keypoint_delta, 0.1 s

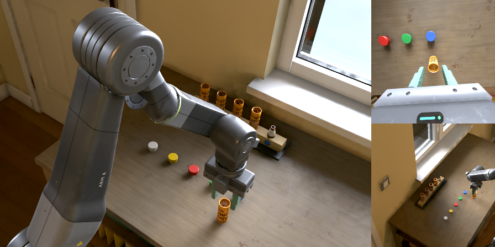R 124 851 597, 0 100 0, 81 -1 -58, 46. Base. Camera 940, 2 70 71, 100 -3 0

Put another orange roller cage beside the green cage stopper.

R502483508500499501500499501
